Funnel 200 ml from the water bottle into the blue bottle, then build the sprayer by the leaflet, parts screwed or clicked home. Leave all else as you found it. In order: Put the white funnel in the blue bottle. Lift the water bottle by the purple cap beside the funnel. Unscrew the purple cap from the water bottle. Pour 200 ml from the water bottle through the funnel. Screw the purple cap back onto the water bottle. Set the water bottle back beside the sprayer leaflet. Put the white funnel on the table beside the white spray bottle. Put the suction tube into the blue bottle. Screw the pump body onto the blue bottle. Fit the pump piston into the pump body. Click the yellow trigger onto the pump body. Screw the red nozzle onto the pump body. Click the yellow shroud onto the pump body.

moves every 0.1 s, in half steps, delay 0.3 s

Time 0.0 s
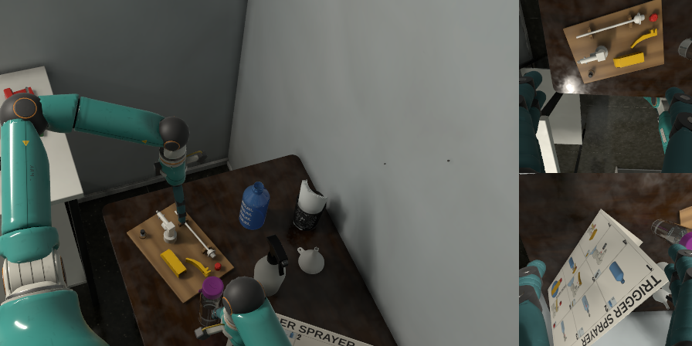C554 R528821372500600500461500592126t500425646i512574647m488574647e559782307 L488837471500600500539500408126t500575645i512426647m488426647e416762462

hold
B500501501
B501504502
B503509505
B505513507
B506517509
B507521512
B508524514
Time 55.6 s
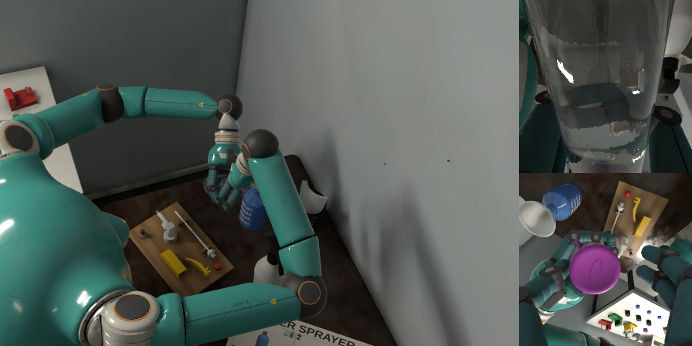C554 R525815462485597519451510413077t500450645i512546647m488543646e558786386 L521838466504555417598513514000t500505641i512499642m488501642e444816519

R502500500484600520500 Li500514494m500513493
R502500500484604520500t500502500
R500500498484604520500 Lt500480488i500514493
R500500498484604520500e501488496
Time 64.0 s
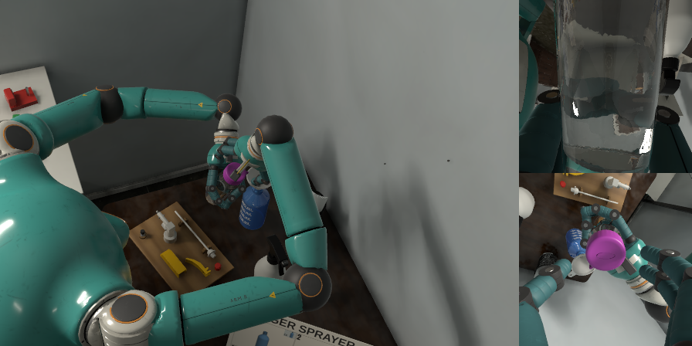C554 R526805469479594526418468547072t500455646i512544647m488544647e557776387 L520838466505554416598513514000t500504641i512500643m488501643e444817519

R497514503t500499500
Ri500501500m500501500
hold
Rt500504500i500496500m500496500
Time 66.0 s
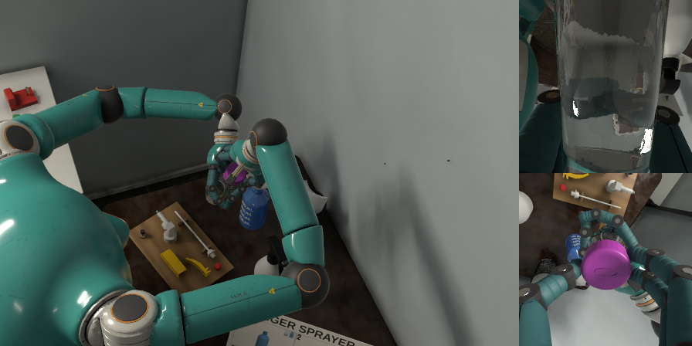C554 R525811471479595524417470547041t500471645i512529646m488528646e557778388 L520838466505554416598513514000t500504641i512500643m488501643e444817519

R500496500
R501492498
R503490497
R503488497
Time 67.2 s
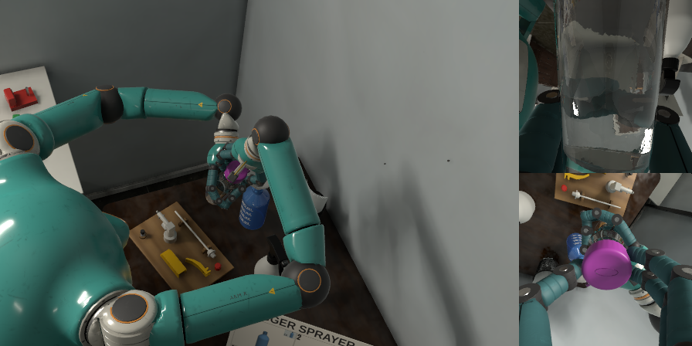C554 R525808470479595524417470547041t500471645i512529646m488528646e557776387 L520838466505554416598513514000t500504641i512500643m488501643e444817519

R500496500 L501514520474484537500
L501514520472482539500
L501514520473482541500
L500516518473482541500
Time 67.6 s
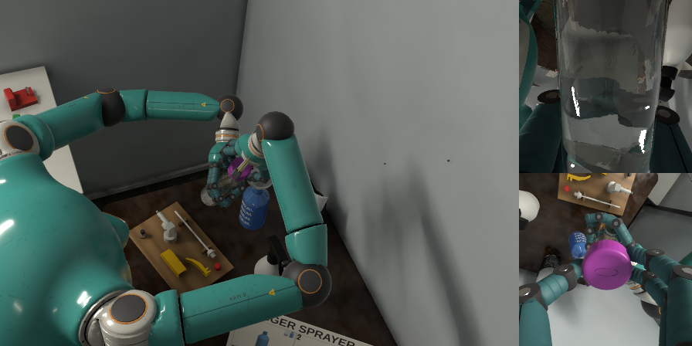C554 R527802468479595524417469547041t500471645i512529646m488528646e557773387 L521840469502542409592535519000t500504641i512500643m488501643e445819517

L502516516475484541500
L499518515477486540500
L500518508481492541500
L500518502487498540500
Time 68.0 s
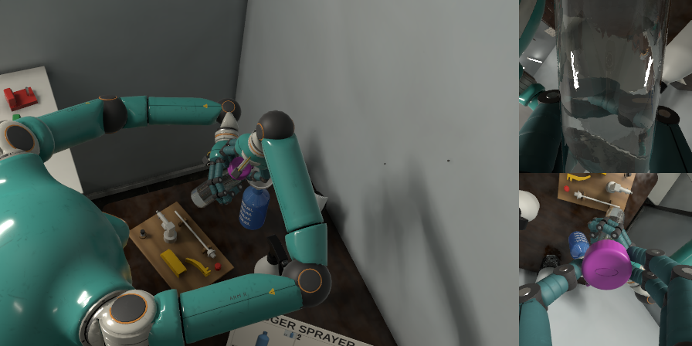C554 R527802468479595524417469547041t500471645i512529646m488528646e557773387 L521843473505523403573565519000t500504641i512500643m488501643e445823514

L502510500493500524500
hold
hold
hold
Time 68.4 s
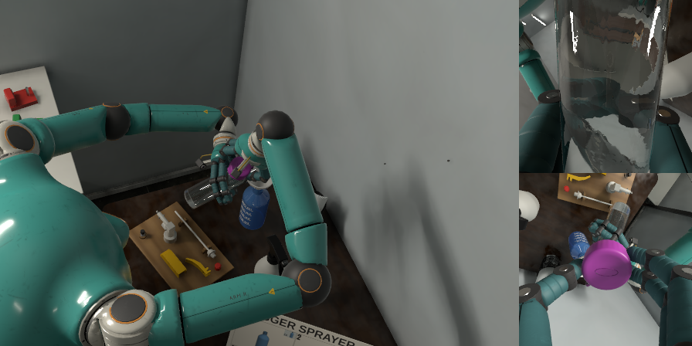C554 R527802468479595524417470547041t500471645i512529646m488528646e557773387 L521847475505512401550586512000t500504641i512500643m488501643e448824511

L500492502500500508500
L501488504499500515500
L501486504498500517500
L501486504498500517500
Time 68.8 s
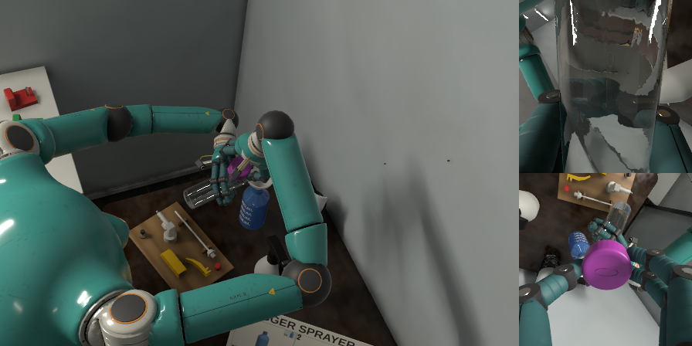C554 R527802468479595524417470547041t500471645i512529646m488528646e557773387 L521847475505511401549587512000t500504641i512500643m488501643e449824511

L501486504498500517500t500480487m500515492
L501488504498500517500
L500492502499500513500
hold
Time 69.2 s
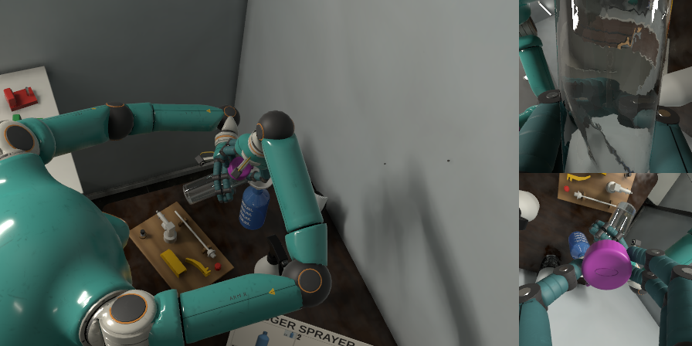C554 R527802468479595524417469547041t500471645i512529646m488528646e557773387 L521844476503510401537592510000t500504641i512500643m488501643e450822511

hold
L500498500500500502500
L500496500
L500496500500500502500
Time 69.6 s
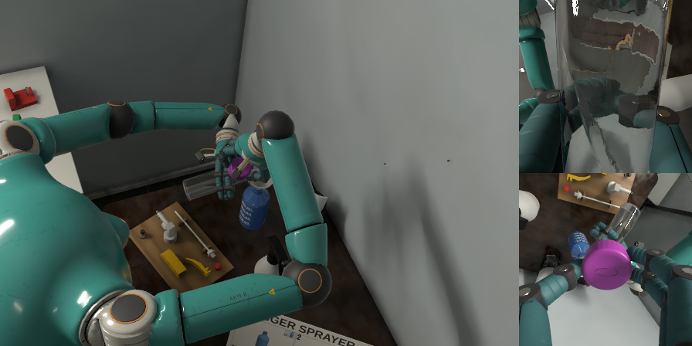C554 R527802468479595524417469547041t500471645i512529646m488528646e557773387 L521843476503509400531595509000t500504641i512500643m488501643e450822511

L500498500499500502500
L500498500499500504500
hold
hold
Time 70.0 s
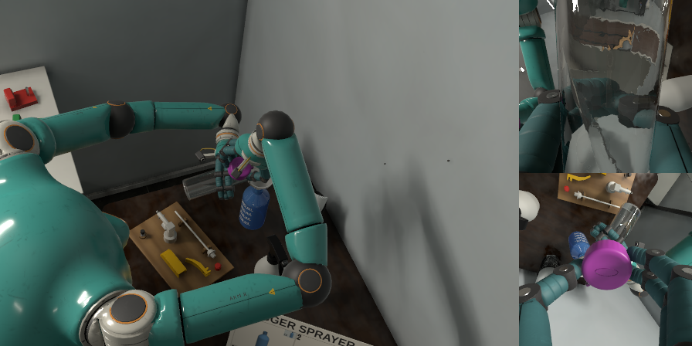C554 R527802468479595524417469547041t500471645i512529646m488528646e557773387 L521842476503509400530595509000t500504641i512500643m488501643e450822511

L500498500500500502500
hold
L500498500501500504500
hold
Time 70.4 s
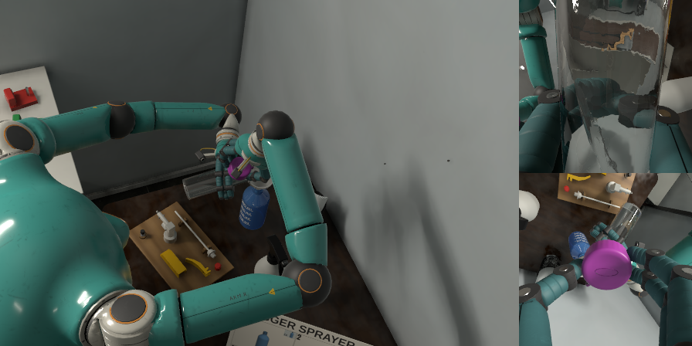C554 R527802468479595524417469547041t500471645i512529646m488528646e557773387 L521842476502508400528596508000t500504641i512500643m488501643e450822511

L500498500500500502500
hold
L500498500499500502500
L500498500499500504500
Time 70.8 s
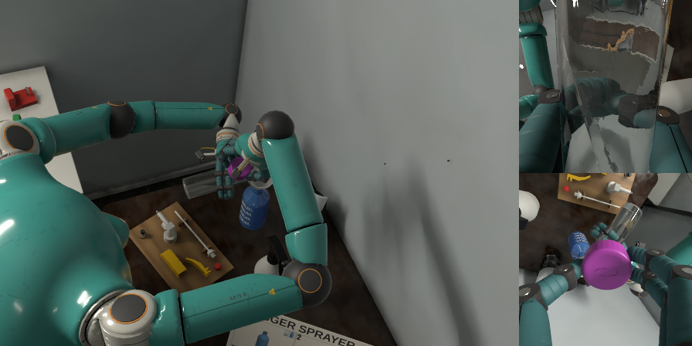C554 R527802468479595524417469547041t500471645i512529646m488528646e557773387 L521842476502508400526596508000t500504641i512500643m488501643e450822511

Rt500531488m500474491 L500498498
hold
L500498500500500502500
hold
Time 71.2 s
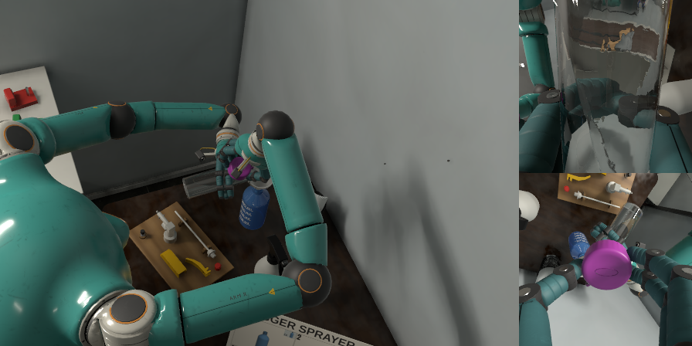C554 R527802468479595524417469547041t500471645i512529646m488528646e557773387 L521842476502507400525597507000t500504641i512500643m488501643e450822511

L500498500501500504500
hold
L500498500500500502500
L500498500499500502500
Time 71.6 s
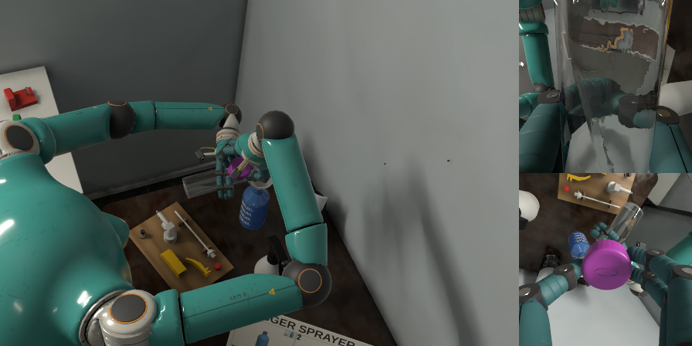C554 R527802468479595524417469547041t500471645i512529646m488528646e557773387 L521841476502507400524597507000t500504641i512500643m488501643e450822511

L500496500
L500498500500500502500
L500498500501500504500
L500498500
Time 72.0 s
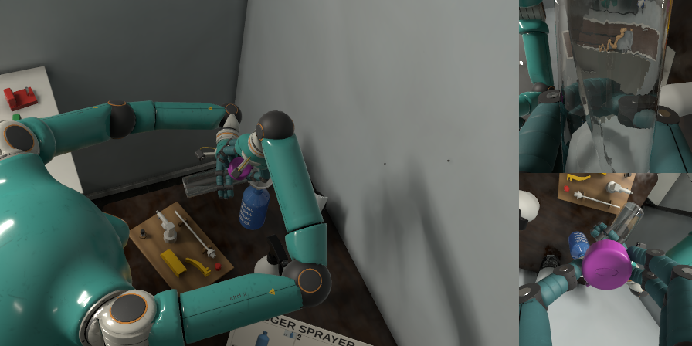C554 R527802468479595524417469547041t500471645i512529646m488528646e557773387 L521841476502506400522597507000t500504641i512500643m488501643e451822511

L500496500500500502500
L500498500500500502500
L500498500
L500498500500500502500
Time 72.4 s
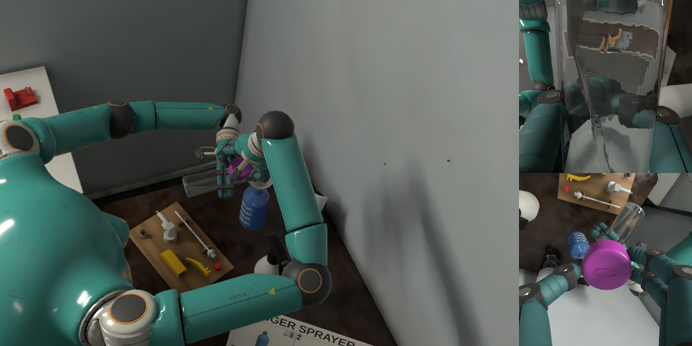C554 R527802468479595524417469547041t500471645i512529646m488528646e557773387 L521841476502506400520598506000t500504641i512500643m488501643e451821511

L500498500499500504500
hold
L502498500
L502498500500500502500
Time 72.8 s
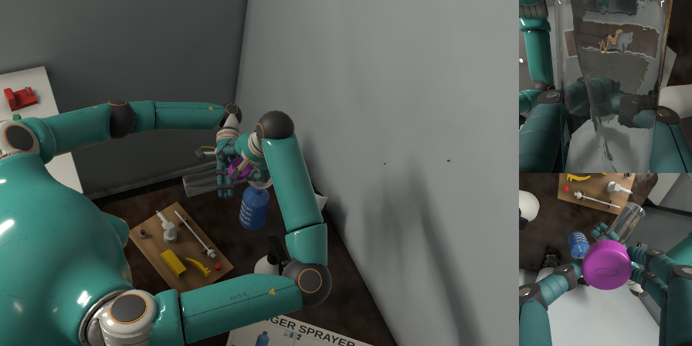C554 R527802468479595524417469547041t500471645i512529646m488528646e557773387 L521840476502506400519598506000t500504641i512500643m488501643e451821511

L500498500
L500498500501500504500
hold
L500498500500500502500
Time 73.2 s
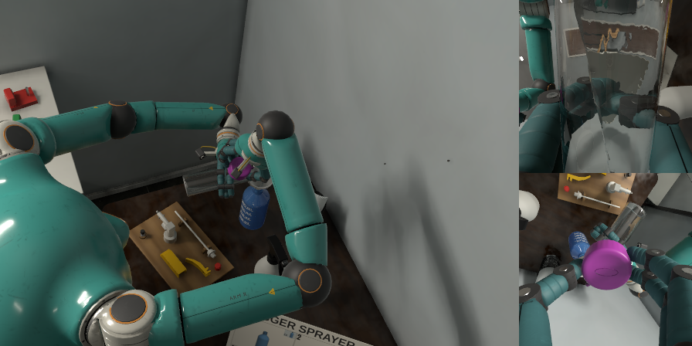C554 R527802468479595524417469547041t500471645i512529646m488528646e557773387 L521840476502505400518598505000t500504641i512500643m488501643e451821511

hold
L500498500499500502500
hold
L502498500500500502500
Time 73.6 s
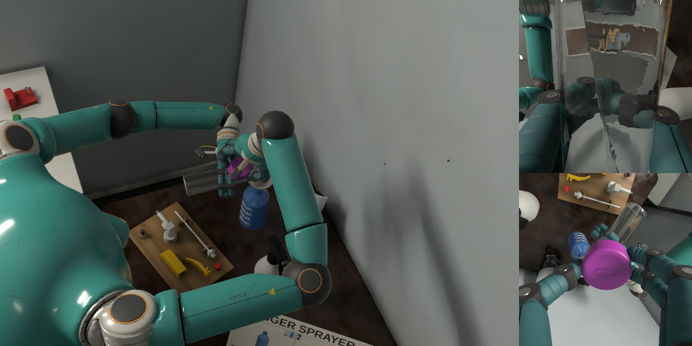C554 R527802468479595524417469547041t500471645i512529646m488528646e557773387 L521840476501505400516599505000t500504641i512500643m488501643e451821511

L500496500501500504500
hold
L500498500500500502500
L500498500500500502500
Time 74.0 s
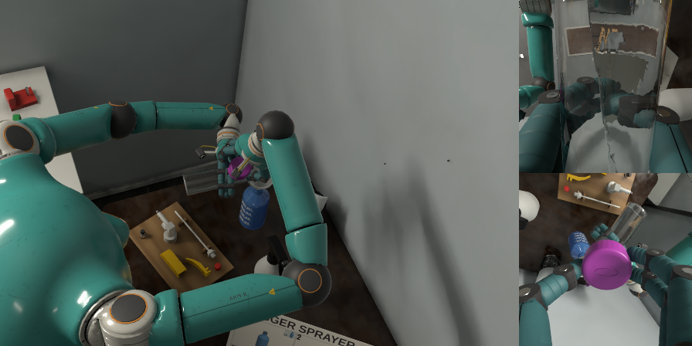C554 R527802468479595524417469547041t500471645i512529646m488528646e557773387 L521840476501505400515599505000t500504641i512500643m488501643e451821511

hold
L500498500499500502500
hold
L502498500500500502500
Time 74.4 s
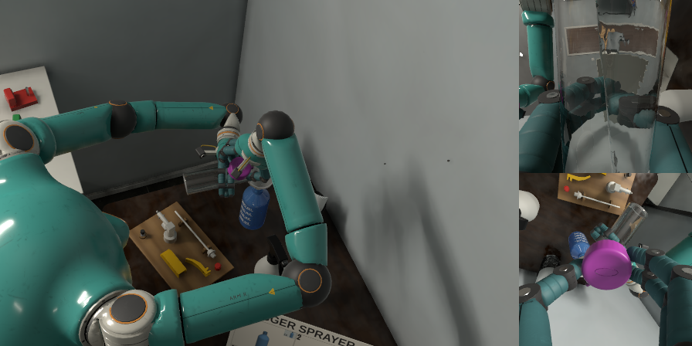C554 R527802468479595524417469547041t500471645i512529646m488528646e557773387 L521839476501504400513599505000t500504641i512500643m488501643e451821511

L502498500501500504500
hold
hold
L500498500500500502500
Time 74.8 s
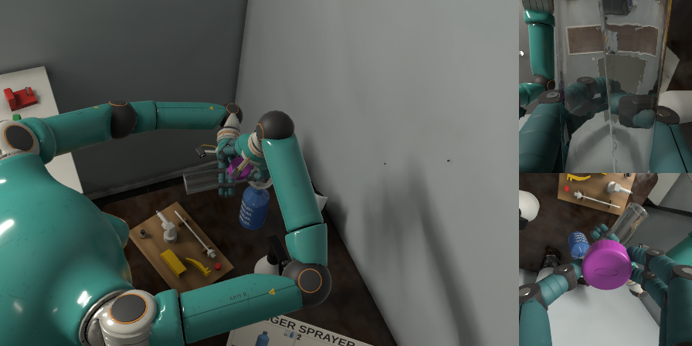C554 R527802468479595524417469547041t500471645i512529646m488528646e557773387 L522839476501504400512599504000t500504641i512500643m488501643e451821511

hold
L500498500499500502500
hold
hold
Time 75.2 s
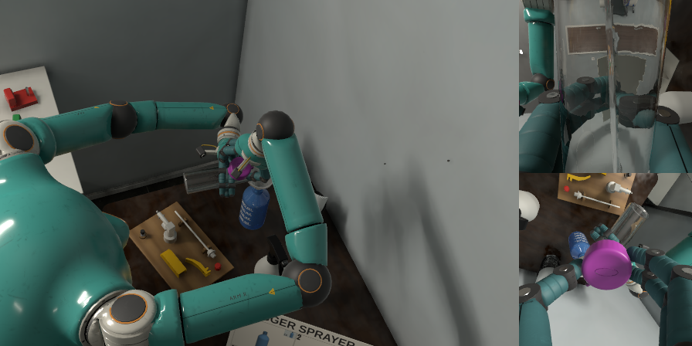C554 R527802468479595524417469547041t500471645i512529646m488528646e557773387 L522839476501504400510599504000t500504641i512500643m488501643e451821511

hold
hold
hold
hold
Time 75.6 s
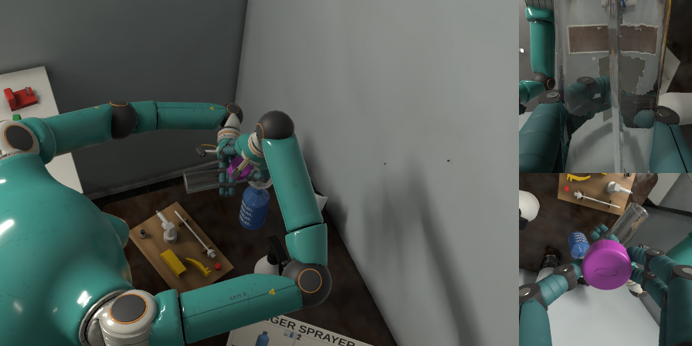C554 R527802468479595524417469547041t500471645i512529646m488528646e557773387 L522839476501503400509600503000t500504641i512500643m488501643e452821511

hold
hold
hold
hold
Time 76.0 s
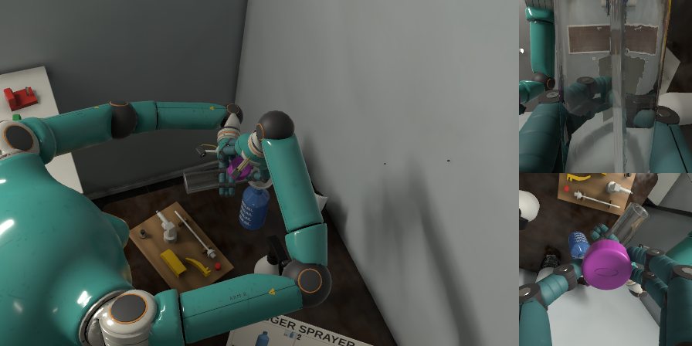C554 R527802468479595524417469547041t500471645i512529646m488528646e557773387 L522839476501503400509600503000t500504641i512500643m488501643e452821511

hold
hold
hold
hold
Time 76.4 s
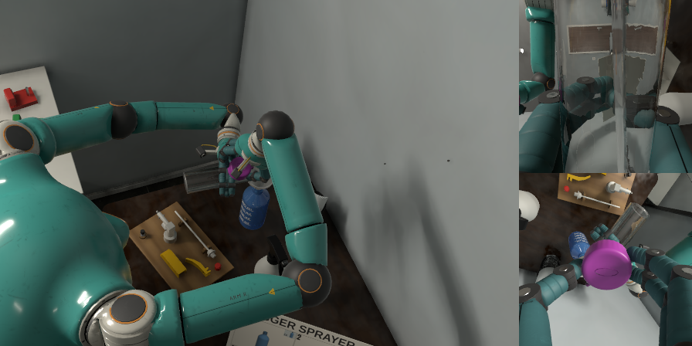C554 R527802468479595524417469547041t500471645i512529646m488528646e557773387 L522839476501503400509600503000t500504641i512500643m488501643e452821511

hold
hold
hold
Rt500530489
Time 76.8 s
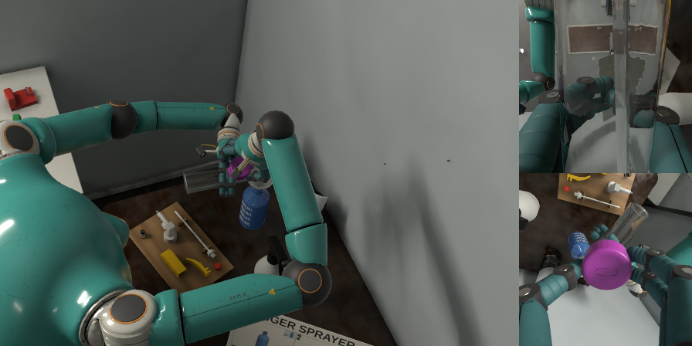C554 R527802468479595524417469547041t500471645i512529646m488528646e557773387 L522839476501503400509600503000t500504641i512500643m488501643e452821511

hold
hold
hold
hold
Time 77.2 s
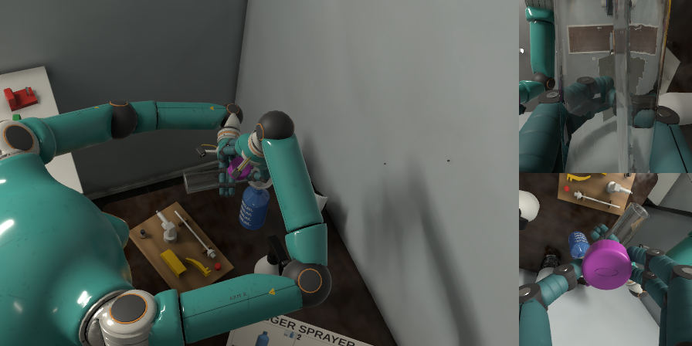C554 R527802468479595524417469547041t500471645i512529646m488528646e557773387 L522839476501503400509600503000t500504641i512500643m488501643e452821511

hold
hold
hold
hold
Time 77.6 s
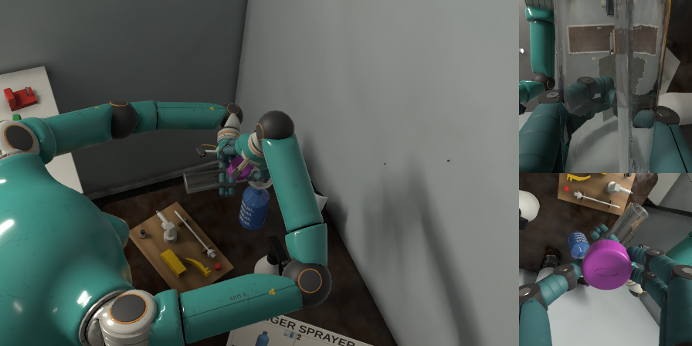C554 R527802468479595524417469547041t500471645i512529646m488528646e557773387 L522839476501503400509600503000t500504641i512500643m488501643e452821511

hold
hold
hold
hold
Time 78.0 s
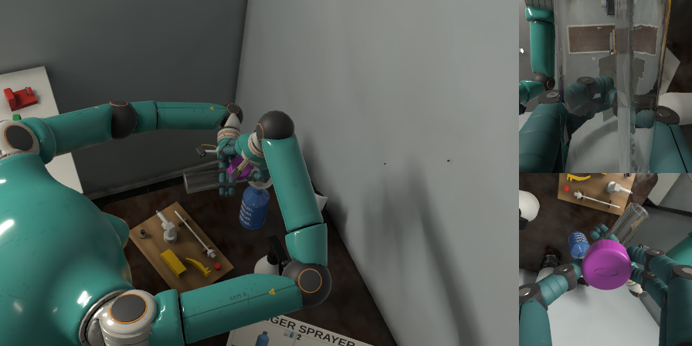C554 R527802468479595524417469547041t500471645i512529646m488528646e557773387 L522839476501503400509600503000t500504641i512500643m488501643e452821511

hold
hold
hold
hold
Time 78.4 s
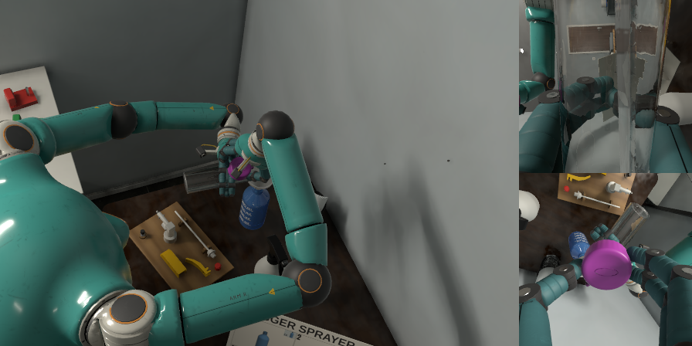C554 R527802468479595524417469547041t500471645i512529646m488528646e557773387 L522839476501503400509600503000t500504641i512500643m488501643e452821511

hold
hold
hold
hold
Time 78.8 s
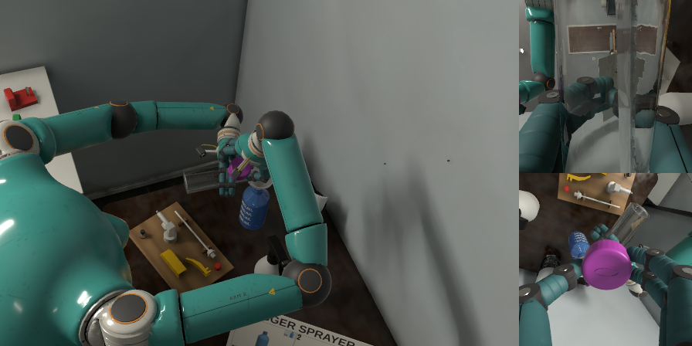C554 R527802468479595524417469547041t500471645i512529646m488528646e557773387 L522839476501503400509600503000t500504641i512500643m488501643e452821511

hold
hold
hold
hold
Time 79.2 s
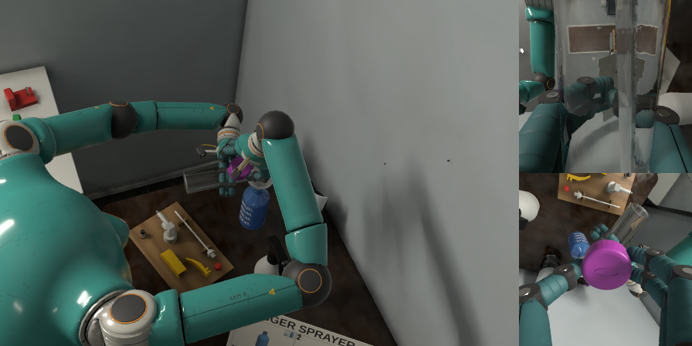C554 R527802468479595524417469547041t500471645i512529646m488528646e557773387 L522839476501503400509600503000t500504641i512500643m488501643e452821511

hold
hold
hold
hold
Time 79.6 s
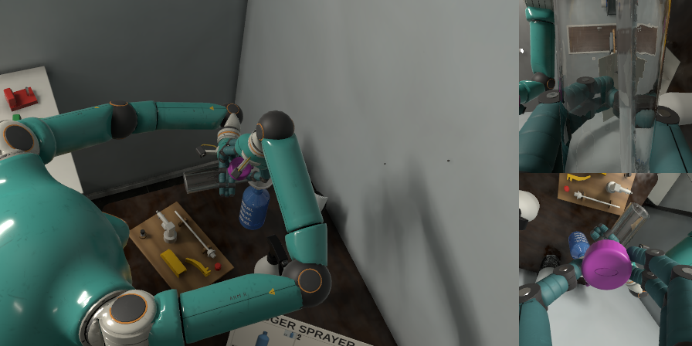C554 R527802468479595524417469547041t500471645i512529646m488528646e557773387 L522839476501503400509600503000t500504641i512500643m488501643e452821511

hold
hold
hold
hold
